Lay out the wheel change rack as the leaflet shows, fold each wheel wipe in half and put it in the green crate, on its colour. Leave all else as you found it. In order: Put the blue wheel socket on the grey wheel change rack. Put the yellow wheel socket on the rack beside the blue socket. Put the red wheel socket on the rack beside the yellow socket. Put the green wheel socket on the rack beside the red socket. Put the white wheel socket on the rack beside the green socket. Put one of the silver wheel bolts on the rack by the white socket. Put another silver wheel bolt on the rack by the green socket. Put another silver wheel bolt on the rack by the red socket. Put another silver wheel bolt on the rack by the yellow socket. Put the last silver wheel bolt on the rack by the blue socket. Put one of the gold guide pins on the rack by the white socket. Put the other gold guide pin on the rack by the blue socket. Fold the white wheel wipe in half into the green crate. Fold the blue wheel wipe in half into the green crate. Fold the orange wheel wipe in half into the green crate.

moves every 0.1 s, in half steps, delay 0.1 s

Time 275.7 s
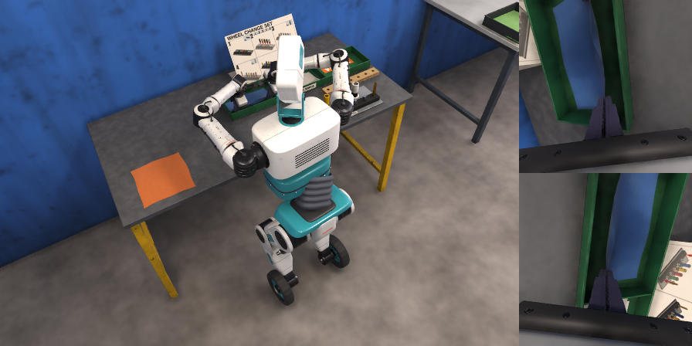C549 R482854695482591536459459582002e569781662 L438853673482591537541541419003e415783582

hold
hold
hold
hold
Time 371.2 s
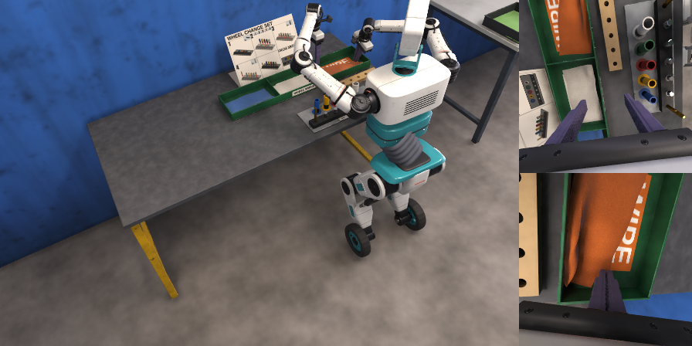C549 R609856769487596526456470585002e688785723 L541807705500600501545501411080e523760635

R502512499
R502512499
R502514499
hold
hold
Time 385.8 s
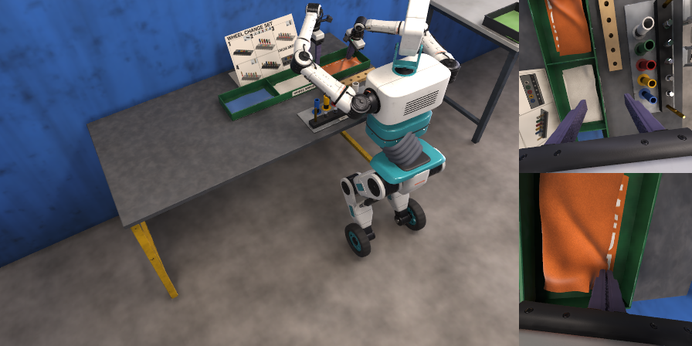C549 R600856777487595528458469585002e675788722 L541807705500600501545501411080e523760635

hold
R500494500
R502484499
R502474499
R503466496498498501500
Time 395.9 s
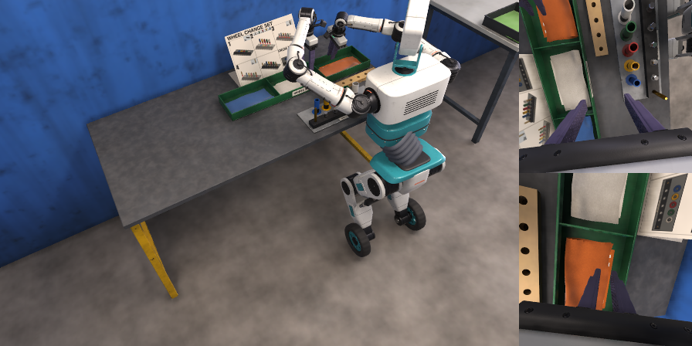C549 R573836754487596524457473586031e650779712 L532802686500600501545501411080e515757618

R562448477488500495511 L481492463
R562450477490500494500 L483494471497500499500
R564454476490500494510 L487494480e498496483
R566458475488500495500 L492496488e503492487
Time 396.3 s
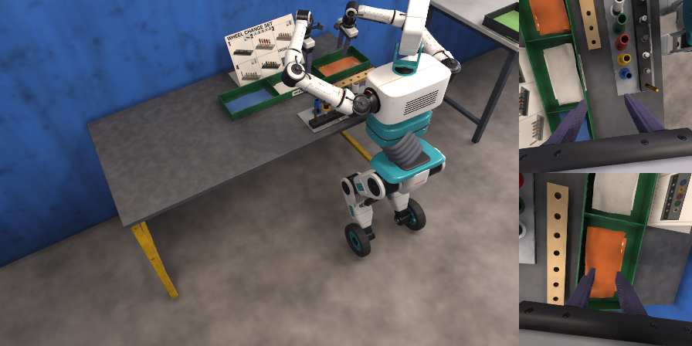C549 R587824749491598517456480587052e662773716 L528800679500600500545500411080e513757610

R570460474488500495509
R572464470490500494500
R574468469490500494508
R574470469488500495500
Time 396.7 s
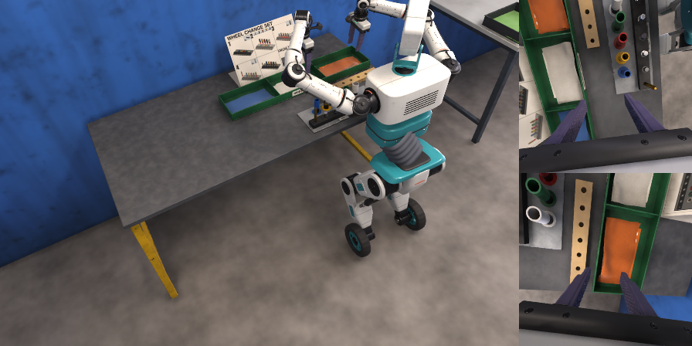C549 R602815743494599510455488588070e675769718 L527800678500600500545500411080e513757608

R576472468488500495507e559476497
R570476471490500494500e556470492 L500500500
R563480475490500494503e548470489
R550484479491500496500e538476490
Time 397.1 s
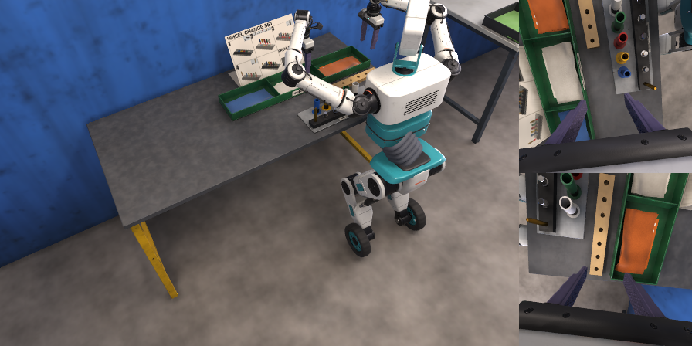C549 R618810737497600503455496589080e689764718 L527799678500600500545500411080e513757608

R536488486494500496500 L500500500
R521494492
hold
hold
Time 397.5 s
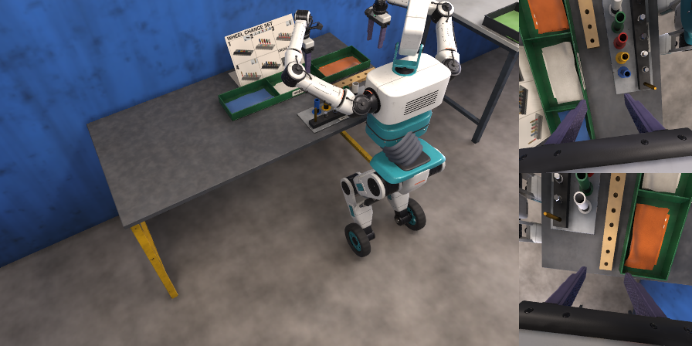C549 R625808734499600500454500589080e695761717 L527799678500600500545500411080e513756608

hold
hold
hold
R500500500
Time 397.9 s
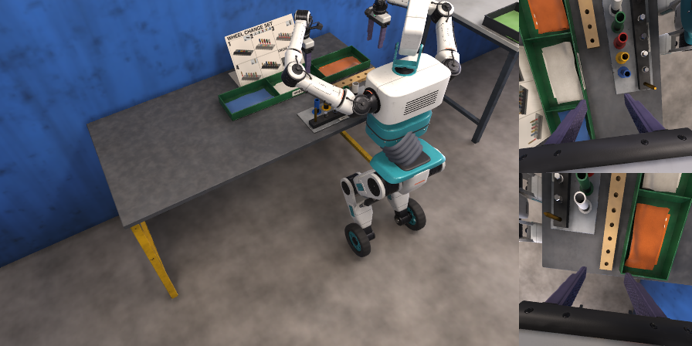C549 R625808734500600500455500589080e695761717 L527799678500600500545500411080e513756608

hold
hold
hold
hold
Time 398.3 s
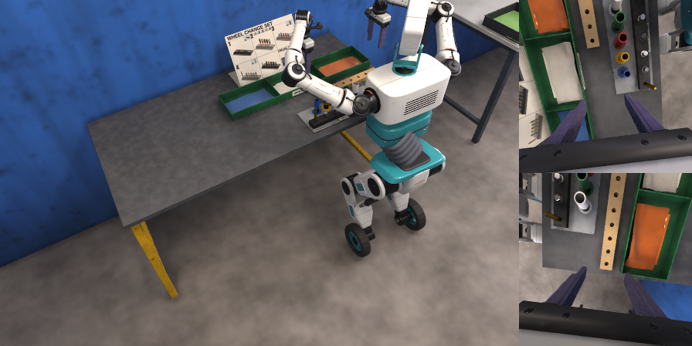C549 R625808734500600500455500589080e695761717 L527799678500600500545500411080e513756608

done
